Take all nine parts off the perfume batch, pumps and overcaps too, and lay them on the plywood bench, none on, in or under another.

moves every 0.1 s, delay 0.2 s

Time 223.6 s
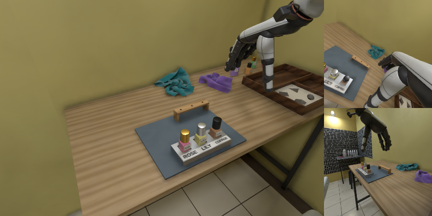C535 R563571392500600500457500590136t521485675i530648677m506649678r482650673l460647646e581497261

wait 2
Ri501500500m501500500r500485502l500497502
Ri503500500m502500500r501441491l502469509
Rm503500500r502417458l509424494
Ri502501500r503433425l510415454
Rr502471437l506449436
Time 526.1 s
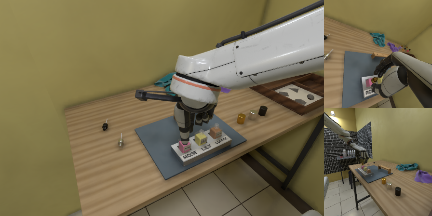C535 R513605362499600501522499598031t521540677i533593678m509594678r486557594l470555585e587496273

R501501499500517499500
R501501500500517499500
R500501500499517500500
R500501500499517500500
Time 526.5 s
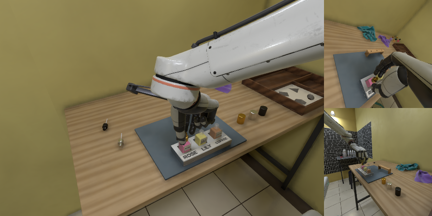C535 R513606362499600501547500588031t521540677i533593678m509594678r486557594l470555585e580495278

R501501500499517499500
R501501500499517499500
R500500500500517500500
R500501500500518500500
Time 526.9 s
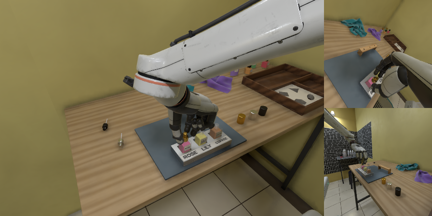C535 R513606362500600500568500573031t521540677i533593678m509594678r486557594l470555585e573496283

R500501500499518500500
R501501500499517500500
R501500500500517500500
R501501500500517500500
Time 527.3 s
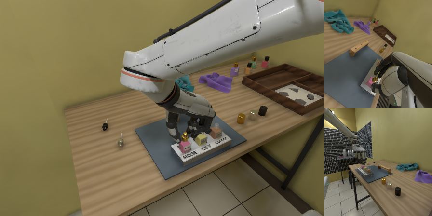C535 R512606362499600500586500552031t521540677i533593678m509594678r486557594l470555585e565498288

R501501500499517500500
R501501500499517500500
R501500500500517500500
R501500501500517500500
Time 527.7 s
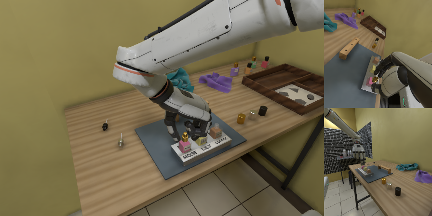C535 R512607362499600500596500527031t521540677i533593678m509594678r486557594l470555585e560500293

R501500501500517500500
R501501500499517500500
R501501500499518500500
R501501500500517500500
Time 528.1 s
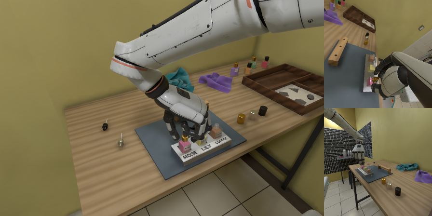C535 R512607363500600501600500501031t521540677i533593678m509594678r486557594l470555585e555502298

R502501500500517500500
R502500500500515500500
R501500500500511500500
R501500499500506501500
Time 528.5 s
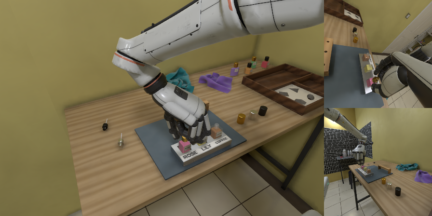C535 R513608363501600501597500475031t521540677i533593678m509594678r486557594l470555585e552504303

hold
hold
R501499500499500500500t500501500m500498500
Rt500505500i500495500m500494500
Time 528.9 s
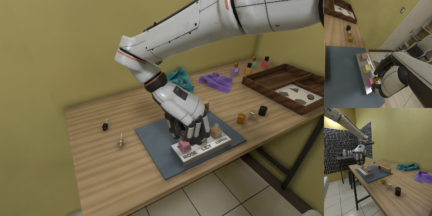C535 R513608363500600501594500467031t521540677i533593678m509594678r486557594l470555585e551505304

R501499500500500500500
Rt500505500i500495500m500494499
Rt500505500i500495500m500494500
Rt500505500i500495500m500494500
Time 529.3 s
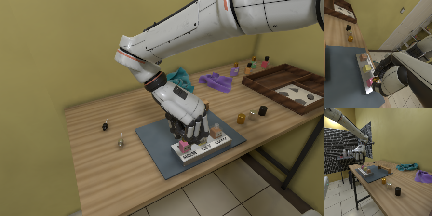C535 R513608363500600500594500467022t521545677i533588678m509588678r486557594l470555585e551505305

Rt500505500i500495500m500495500
Rt500500499i500499500m500494500
Rt501504499i500498499m500498499
Rt501510497i499496498m499497497r499500497l500501498
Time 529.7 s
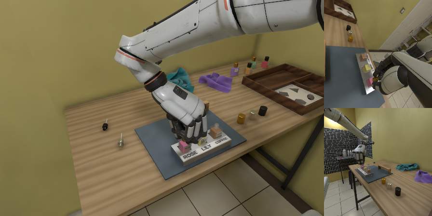C535 R512608363500600500594500467013t521548677i534584679m509582679r486557594l470555585e551505305

Rt501513496i499495498m499497497r499500496l501500496
Rt501511497r500500496l501501496
Rm500496499r500500496l501501496
Ri499494499r500500496l501501496
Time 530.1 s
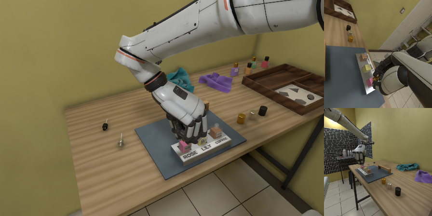C535 R513608363500600500594500467011t521550676i534584678m509581677r486557590l470556582e551505305

Ri499493498r500501496
Rt501510497r500501496l500501497
R501500499500498500500
R501499499500494500500t501511497r499501496l500501497
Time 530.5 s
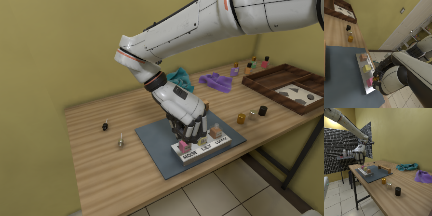C535 R513608363500600500594500467011t521549676i534583678m509580678r486558585l470557577e551505305

R501499500500489500500l500501497
R501499500500485500500r500501497
R502499499500483500500t501513497m500496498r500502498l500501498
R502499499501483500500t501514496i498492498m500495498
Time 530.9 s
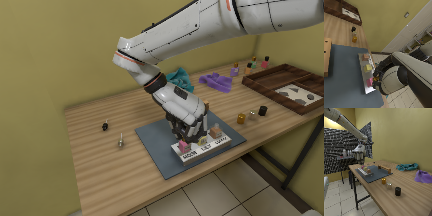C535 R512608363500600500598500478011t521549676i534583678m509580678r486558581l469559573e551505303

R501499499501483500500r499502499
R501499499500483500500i498492497
R502499499500483500500
R502499500500483500500
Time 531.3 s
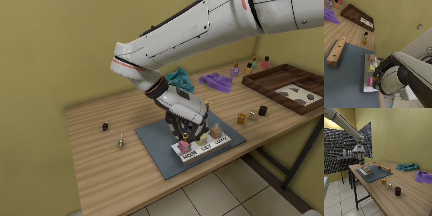C535 R512608363500600500600500508010t521550677i534583678m509580678r485561579l469560572e555502297

R501499499500483500500
R501499499500482500500
R502499499501482501500
R502499500501483501500
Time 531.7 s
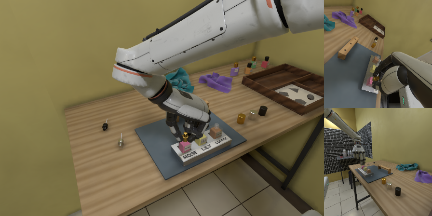C535 R512608362500600500595500531010t521550677i534583678m509580678r485561579l469560572e558500294

R502499500500483500500
R501500500500483500500
R501500499500483500500
R502499499501483500500
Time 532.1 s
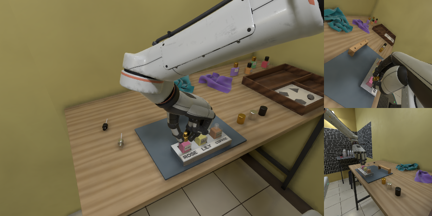C535 R513608362500600500583500555010t521550677i534583678m509580678r485561579l469560572e564498289

R502499499501483501500
R501499499500483501500
R501499500500483500500
R501499500500483500500
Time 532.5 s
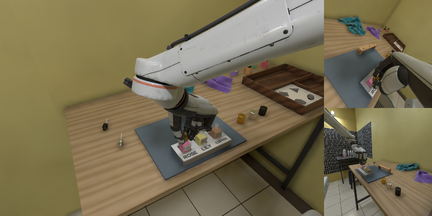C535 R513608362500600500566500575010t521550677i534583678m509580678r485561579l469560572e571496284

R502499499500482501500
R501499499501482501500
R501499499501483501500
R501499499500483500500
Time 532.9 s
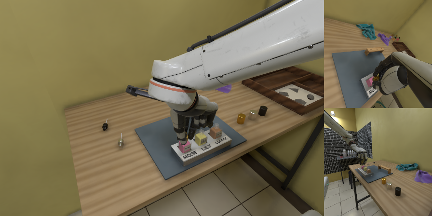C535 R513608362500600500543500590010t521550677i534584678m509580678r485561579l469560572e578495279

R501499500500483500500
R501499500500483501500
R501499500500483501500
R501499500500483501500
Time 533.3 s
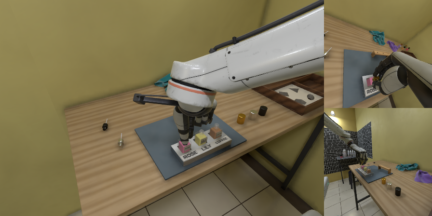C535 R513608362501600500518500598010t521550677i534584678m509580678r485561579l469560572e585495275

R501499500500483501500
R501499500500483501500
R501499500500482501500
R501499500500482501500
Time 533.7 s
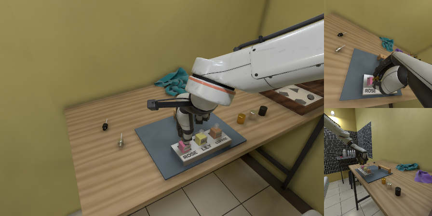C535 R513608362500600499492501600010t521550677i534584678m509580678r485561579l469560572e590496270

R502499500500483501500
R501499500500483501500
R501499500500483501500
R501500500500484500500
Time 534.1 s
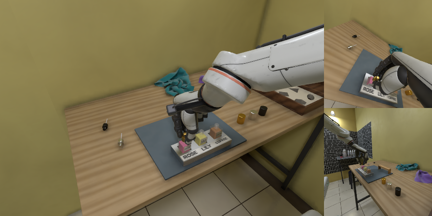C535 R513608362500600499465501594010t521550677i534584678m509580678r485561579l469560572e593497266

R501500500500485500500
R501500500499485501500
R501500499499485501500
R501500499499485501500
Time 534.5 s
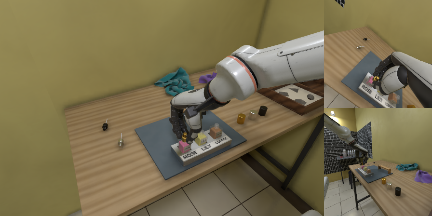C535 R513608362501600500443500582010t521550677i534584678m509580678r485561579l469560572e592497264

R501500499499485501500
R500500500500484500500
R500500500500483500500
R500499500499483501500
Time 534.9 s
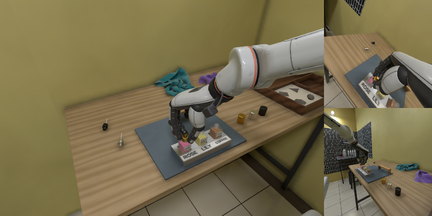C535 R513607362500600500426500567010t521550677i534584678m509580677r485561579l469560572e590497264

R501499500499482501500
R501499500499482500500
R501500500500482500500t500513496i498491497m500497499
R500500500500483501500
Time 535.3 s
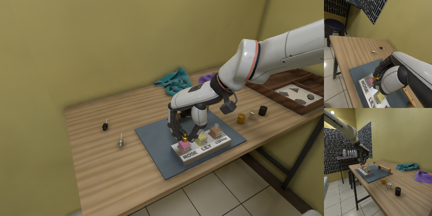C535 R513607362500600500411500545010t521550677i534584678m509580677r485561579l469560572e586496268

R501500500499483500500
R501500500499483500500
R501500500499482500500
R501500500499482500500
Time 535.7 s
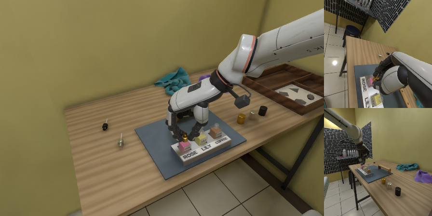C535 R513607362500600500402500520011t521550676i533584678m509580678r485561579l469560572e583495274

R501500501499483500500
R501500500499483500500
R501500500499483499500
R501500500499483499500
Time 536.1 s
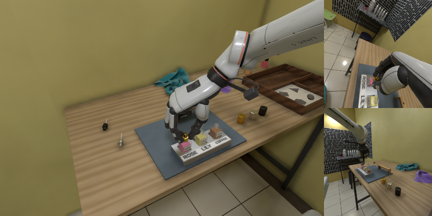C535 R513607362500600500400500493010t520550676i533584678m509580678r485561579l469560572e580496282

R501500500499482500500
R501499499499483500500
R500499499499483499500
R500499500499483499500
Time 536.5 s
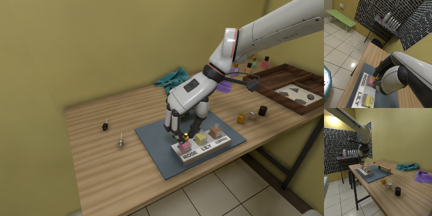C535 R513607362500600500406500467011t520550676i533584678m509580678r485561579l469560572e577496290

R500499500499483500500
R500499500499483500500
R500499500499483499500
R501500500500483499500
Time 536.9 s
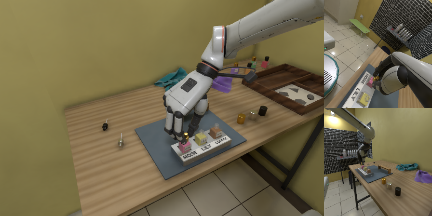C535 R513607362500600500418500443010t520550676i533584678m509580678r485561579l469560572e573498297

R501500500500483500500
R501499500499483500500
R501499500499483499500
R500500499499486499500
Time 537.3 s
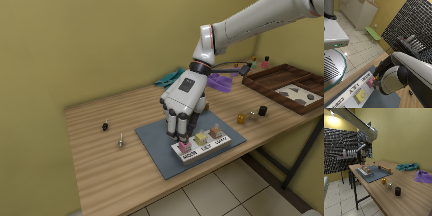C535 R513607362500600501435500424010t520550676i533584678m509580678r485561579l469560572e570500304

R500499499500490499500
R501499499500494499500
Rt501512496
Rt501509498i499493498m500498499
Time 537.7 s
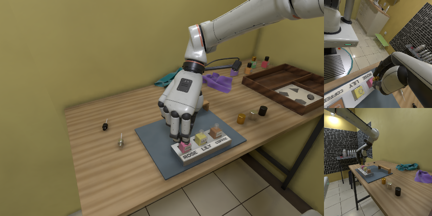C535 R513607362500600500451501413010t520550676i533584678m509580678r485561579l469560572e567502308

hold
Rt501508498i499494498
Rt500503499i499497499m500499500
Rt500500499i499500500m500501500
Rt500499500i500501500
Rt500499500i500502500m500502500
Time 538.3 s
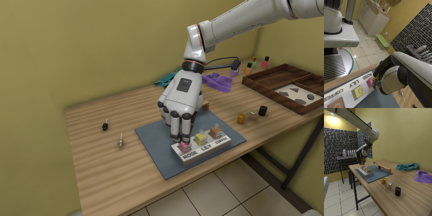C535 R513607362501600500452501412012t520549677i534584678m509581678r485561579l469560572e566502308

Rt500498500i500502500m500503500
Rt500496500i500504500m500505500r500500501l500500501
Rt501493500i500507500m500510500r501497504l500499502
Ri500505500m500508500r500497509l501497507
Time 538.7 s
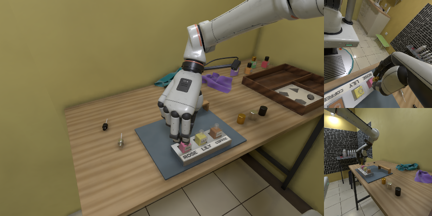C535 R513607362501600500452501412016t520547677i533586678m509583678r485561579l469560572e566502308

Rt501497500r500499506l501498505
Rr500499503l501498507
Rr500500503l501499506
Rl501498504
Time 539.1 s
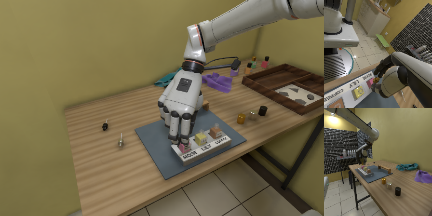C535 R513607362501600500452501412030t521541677i533592678m509592678r486558587l469557578e566502308

Rr500500503l501500502
Rr500500503l501500501
Rr500500503
Rr500500503l500500501
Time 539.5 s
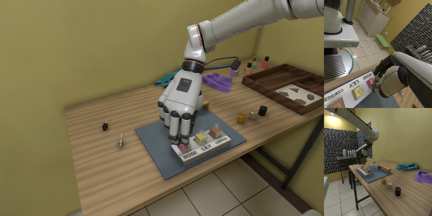C535 R513607362501600500452501412031t521540677i533592678m509592678r486557590l470555583e566502308

hold
R501499500500503500500
R501500499500507500500
R501500499500511501500
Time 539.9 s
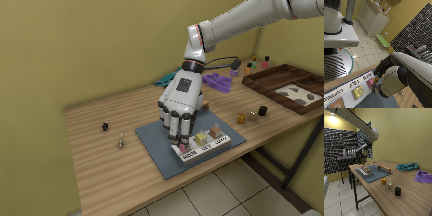C535 R513607362501600500452501412031t521540677i533592678m509592678r486557594l470555585e566502308

R501499499500515501500
R501499500500517500500
R501499499500518500500
R501499499501518501500
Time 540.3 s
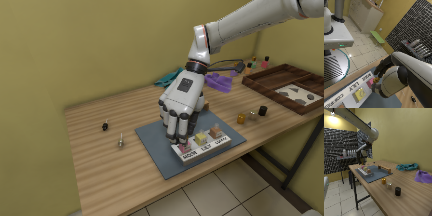C535 R513607362501600499438500421031t521540677i533592678m509592678r486557594l470556585e569501306

R501499499501517501500
R501499499501517501500
R501499500501517501500
R502498500501517501500
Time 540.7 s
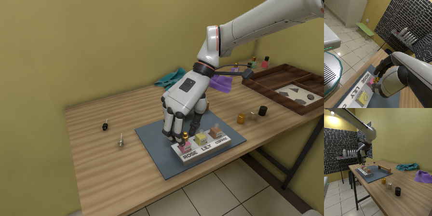C535 R513607362501600499420500440031t521540677i533592678m509592678r486557594l470556585e572499300

R502499499501517500500
R501499499501517500500
R500499499501517501500
R501499499501518501500
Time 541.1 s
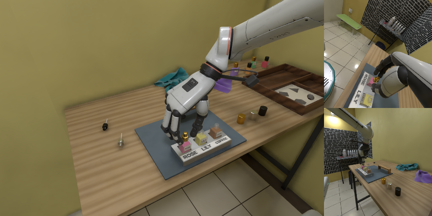C535 R513607362501600499407500464031t521540677i533592678m509592678r486557594l470556585e575497293

R501500499501518500500
R501500499500517500500
R501499499501516500500
R500499500501517500500
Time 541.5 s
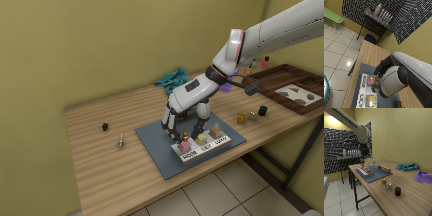C535 R513607362501600499400500490031t521540677i533592678m509592678r486557594l470556585e579496285

R500499499501517501500
R501500499501517501500
R501499499501517500500
R500499499501517500500
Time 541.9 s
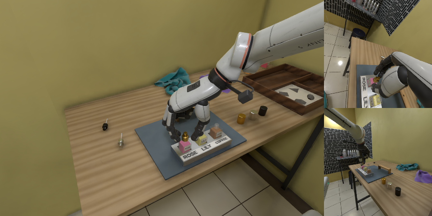C535 R513607362500600499401500516031t521540677i533592678m509592678r486557594l470556585e581495277

R500499499501517500500
R501499499501517500500
R501499500501517499500
R500499500501517499500
